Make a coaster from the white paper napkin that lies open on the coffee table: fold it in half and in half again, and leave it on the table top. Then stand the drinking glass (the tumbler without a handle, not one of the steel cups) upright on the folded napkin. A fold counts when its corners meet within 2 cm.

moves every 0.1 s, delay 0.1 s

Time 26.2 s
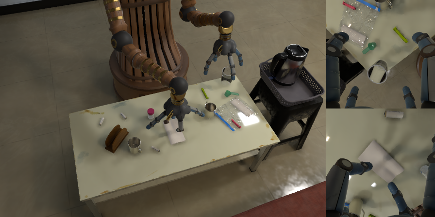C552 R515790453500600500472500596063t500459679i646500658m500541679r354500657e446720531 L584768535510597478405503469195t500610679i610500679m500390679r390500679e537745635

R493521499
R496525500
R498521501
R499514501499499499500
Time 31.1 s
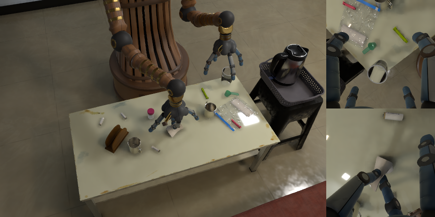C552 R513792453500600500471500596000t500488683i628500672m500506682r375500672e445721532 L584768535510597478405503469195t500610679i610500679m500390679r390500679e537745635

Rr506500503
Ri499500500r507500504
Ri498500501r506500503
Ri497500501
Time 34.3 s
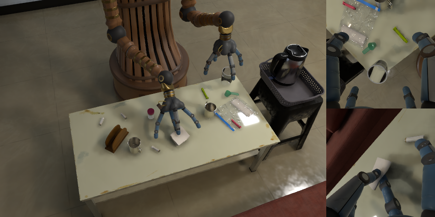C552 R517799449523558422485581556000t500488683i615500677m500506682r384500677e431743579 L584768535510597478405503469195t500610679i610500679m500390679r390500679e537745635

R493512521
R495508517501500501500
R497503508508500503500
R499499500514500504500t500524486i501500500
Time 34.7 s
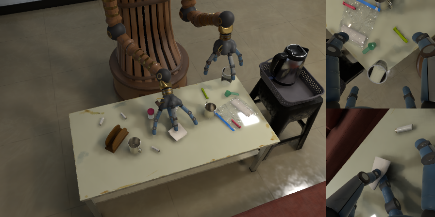C552 R515803456521562425483578560000t500488683i615500677m500506682r384500677e430744585 L584768535510597478405503469195t500610679i610500679m500390679r390500679e537745635

R500497498517500505500t500517489i509500496m500479488r491500496
R500498500519500505500t500510493i520500489m500496497r480500489
R500497500519500505500t500499497i523500486m500508499r477500486
R500498499519500505500t500506496i520500486m499506499r480500486
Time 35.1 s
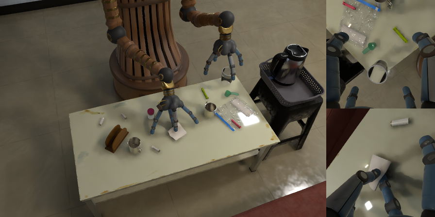C552 R515803456516581443479559578001t500487681i632500668m501507683r368500668e432742572 L584768535510597478405503469195t500610679i610500679m500390679r390500679e537745635

R501499499519500506500t500501496i514500489m499510495r487500490
R501498499519500506500t500503497m499505494r492500493
R500498499519499505500t500495498m500508494
R500498499519499505500t500495500m500504499
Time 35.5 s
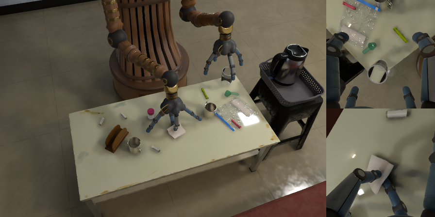C552 R515803456509594467475535590006t500490677i646500658m500515676r356500659e436736555 L584768535510597478405503469195t500610679i610500679m500390679r390500679e537745635

R500499499520500505500t500494502m500503503r497500497
R500499499519500505500t500500501m500503502r497500497
R501499499517500505500t500507497i496500503m500494496r500500499
R500499500514500504500t500511495i495500505m500490493
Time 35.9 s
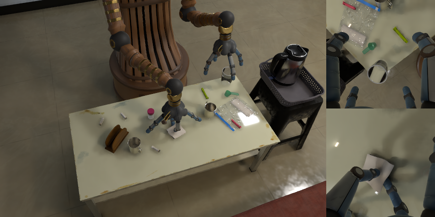C552 R514804457502600493473508596011t500487678i645500658m500518677r358500661e443726539 L584768535510597478405503469195t500610679i610500679m500390679r390500679e537745635

R499498503508500502500t500503498i497500503m500495497r497500498
R498498507503500500500t500492502i501500499m500504503
R497499508t500481503i504500497m500515505r491500492
R497499506t500479503m500518505r495500496
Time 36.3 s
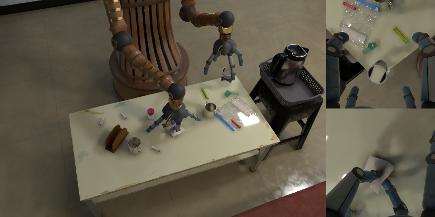C552 R514804459500600500473500596015t500483677i642500661m500518676r358500661e444725537 L584768535510597478405503469195t500610679i610500679m500390679r390500679e537745635

R498500504t500486502i505500496m500513503r495500496
hold
R500499500i502500498m500502500r499500499
Rt500499500r499500499
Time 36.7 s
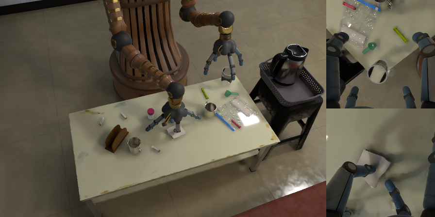C552 R514804460500600500473500596041t500470679i646500658m500530679r355500659e444725538 L584768535510597478405503469195t500610679i610500679m500390679r390500679e537745635

hold
hold
R499497501 L499497501
R499490501e502490499 L499490501e500491500
R500481500e502480498 L500481500e500482500
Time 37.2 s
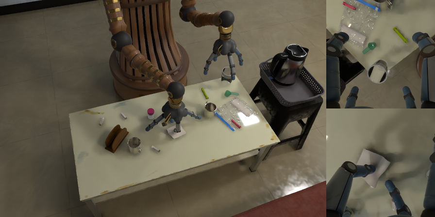C552 R513802460500600500473500596042t500469679i646500658m500531679r355500659e444724538 L584766535510597478405503469195t500610679i610500679m500390679r390500679e537744635

R500474500e502475497 L500475500e501477498
R499473501e501477498 L499473501e501478497
R499476501e501477498 L499475501e501479498
R500478500e502477498 L500478500e500479499
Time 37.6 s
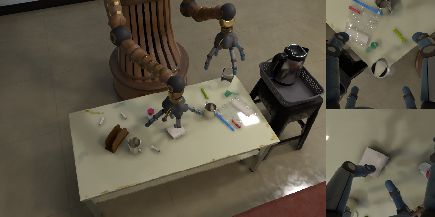C552 R514791460500600500473500596042t500469679i646500658m500531679r355500659e444714538 L584755535510597478405503469195t500610679i610500679m500390679r390500679e537734634

R500482500e503477498 L500482500e499479501
R500489500e502482498 L500489501e499484502
hold
R499499501
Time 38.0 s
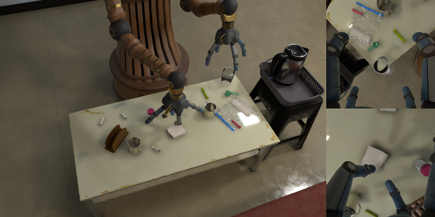C552 R514787460500600500473500596042t500469679i646500658m500531679r355500659e444707538 L584750535510597478405503469195t500610679i610500679m500390679r390500679e537727635

R499499501
hold
hold
R495496500500501500500 L502503502
R489493499500502500500 L505510505502500501500
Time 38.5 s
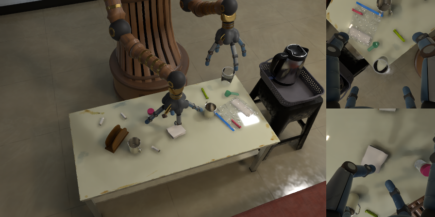C552 R513786460500600500473500596042t500469679i646500658m500531679r355500659e444708538 L585751535510597478405503469195t500610679i610500679m500390679r390500679e537728635

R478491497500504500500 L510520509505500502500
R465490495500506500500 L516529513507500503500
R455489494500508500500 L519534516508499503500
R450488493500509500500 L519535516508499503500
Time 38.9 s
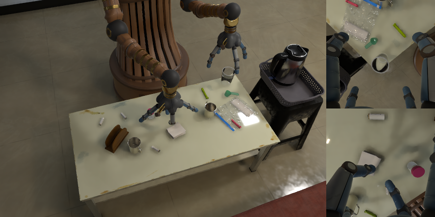C552 R502783458501600500480501598042t500469679i646500658m500531679r355500659e436712542 L590761539507599486405502469195t500610679i610500679m500390679r390500679e538728634

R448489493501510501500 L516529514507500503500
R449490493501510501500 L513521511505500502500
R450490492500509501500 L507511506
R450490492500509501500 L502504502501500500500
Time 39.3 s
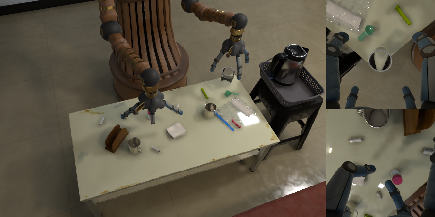C552 R480778455501600500494500600042t500469679i646500658m500531679r355500659e428715547 L596773545502600495405501469195t500610679i610500679m500390679r390500679e539728633

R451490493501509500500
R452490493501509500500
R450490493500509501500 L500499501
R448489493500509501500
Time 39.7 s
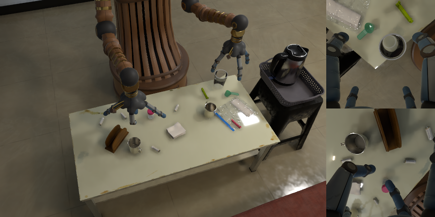C552 R458774452501600500508500600042t500469679i646500658m500531679r355500659e422717550 L597774545502600496405501469195t500610679i610500679m500390679r390500679e539728633

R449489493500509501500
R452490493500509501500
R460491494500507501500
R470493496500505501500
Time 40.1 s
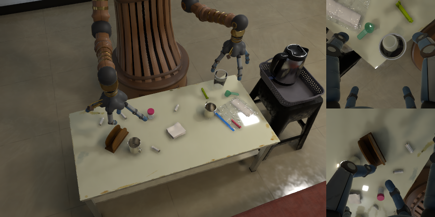C552 R437770449501600500522500598042t500469679i646500658m500531679r355500659e416717550 L597774545503600496405501469195t500610679i610500679m500390679r390500679e539728633

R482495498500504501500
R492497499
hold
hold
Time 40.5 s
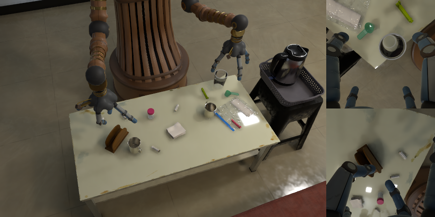C552 R430768448500600500526500597042t500469679i646500658m500531679r355500659e415716549 L597774545503600496405501469195t500610679i610500679m500390679r390500679e539728633

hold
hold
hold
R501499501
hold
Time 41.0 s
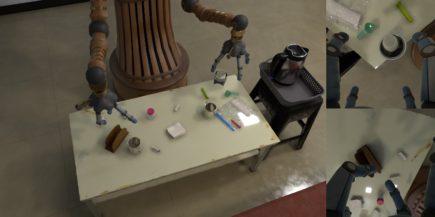C552 R430768448500600500526500597042t500469679i646500658m500531679r355500659e415716549 L597774545503600496405501469195t500610679i610500679m500390679r390500679e539728633

hold
L498500500
L488500495500503500500
L477502489500507500500
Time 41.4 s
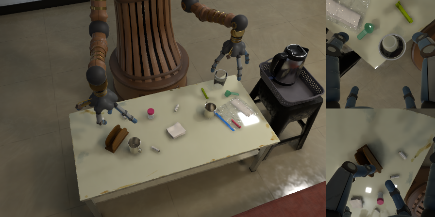C552 R430768448500600500526500597042t500469679i646500658m500531679r355500659e415716549 L595774544502600496404501470195t500610679i610500679m500390679r390500679e539728633

L472507487500509500500
L474514489500508500500
L483524493
L494532498499501500500
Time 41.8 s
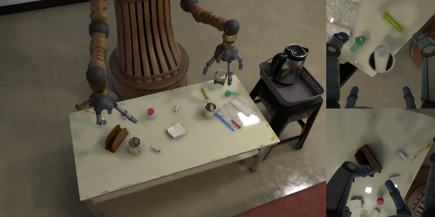C552 R430768448500600500526500597042t500469679i646500658m500531679r355500659e415716549 L584780539503600496402502481195t500610679i610500679m500390679r390500679e537728634

L499529501
L500520502
L500509501
L500502501
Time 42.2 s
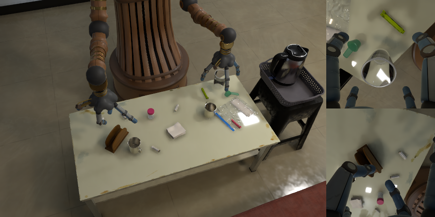C552 R430768448500600500526500597042t500469679i646500658m500531679r355500659e415716549 L584790539502600496402501481195t500610679i610500679m500390679r390500679e537728636

hold
hold
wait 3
L501499500
hold
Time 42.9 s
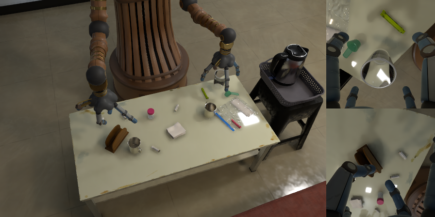C552 R430768448500600500526500597042t500469679i646500658m500531679r355500659e415716549 L584790539502600495402501481195t500610679i610500679m500390679r390500679e537728636

hold
L500500501
hold
Lt500494500i494500500m500506500r506500500
Lt500489500i489500500m500511500r511500500
Lt500489500i488500500m500512500r512500500
Lt500491500i489500500m500511500r511500500
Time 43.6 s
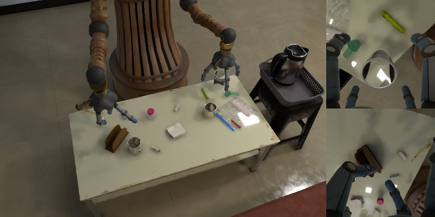C552 R430768448500600500526500597042t500469679i646500658m500531679r355500659e415716549 L584790539502600495402501481183t500601679i601500679m500399679r399500679e537728636

Lt500494500i489500500m500511500r511500500
Lt500495500i489500500m500511500r511500500
Lt500495500i489500500m500511500r511500500
Lt500493500i489500500m500511500r511500500
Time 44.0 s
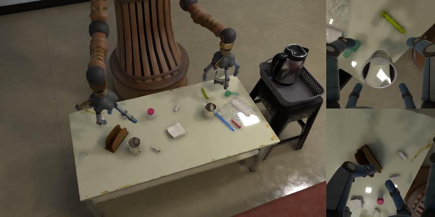C552 R430768448500600500526500597042t500469679i646500658m500531679r355500659e415716549 L584790539502600495402501481162t500593679i588500679m500412679r412500679e537728636

Lt500492500i489500500m500511500r511500500
Lt500491500i489500500m500511500r511500500
Lt500491500i488500500m500512500r512500500
Lt500491500i488500500m500512500r512500500
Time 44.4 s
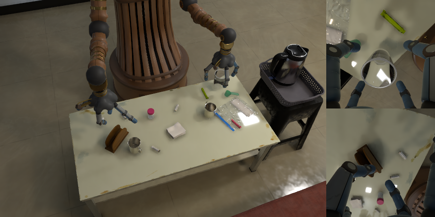C552 R430768448500600500526500597042t500469679i646500658m500531679r355500659e415716549 L584790539502600495402501481139t500583679i575500679m500425679r425500679e537728636

Lt500491500i488500500m500512500r512500500
Lt500491500i488500500m500512500r512500500
Lt500491500i488500500m500512500r512500500
Lt500489500i488500500m500512500r512500500
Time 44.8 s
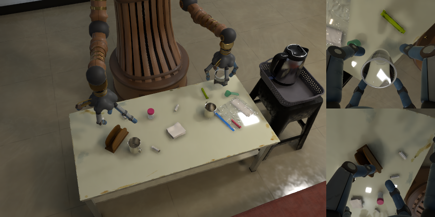C552 R430768448500600500526500597042t500469679i646500658m500531679r355500659e415716549 L584790539502600495402501481113t500572679i561500679m500439679r439500679e537728636

Lt500488500i487500500m500512500r513500500
Lt500488500i487500500m500513500r513500500
Lt500487500i487500500m500513500r513500500
Lt500487500i500500499m500511500r511500500
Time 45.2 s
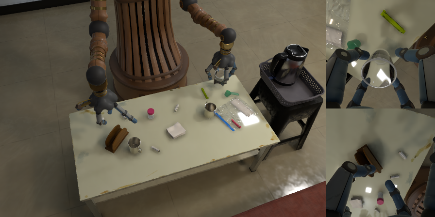C552 R430768448500600500526500597042t500469679i646500658m500531679r355500659e415716549 L584790539502600495402501481085t500558679i547500679m500453679r454500679e537728636

Lt500487500m500502500r501500500
Lt500487500i503500499m500500499r500500499
Lt500499499i493500499m499506498r506499498
Lt500496497i484500497m499516495r516499495
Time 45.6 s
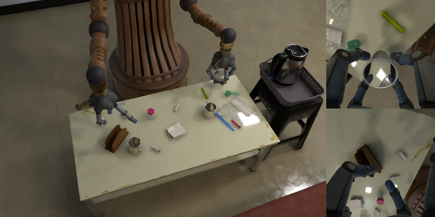C552 R430768448500600500526500597042t500469679i646500658m500531679r355500659e415716549 L584790539502600495402501481068t500543680i548500679m501455680r456500679e537728636

Lt500492495i476500493m500526490r524500491
Lt500487494i475499491m500527489r526499489
L500497501t500487495i476497491m499524490
L500494500r525497490
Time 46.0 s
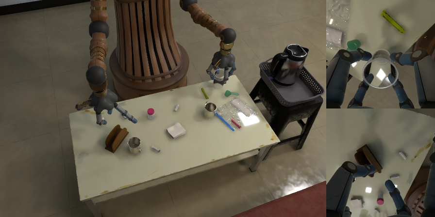C552 R430768448500600500526500597042t500469679i646500658m500531679r355500659e415716549 L584790539502600495402501481066t500545678i545502679m501459679r458502679e537728636

L500486500
L500476500m499524490
L500467501
L500460501
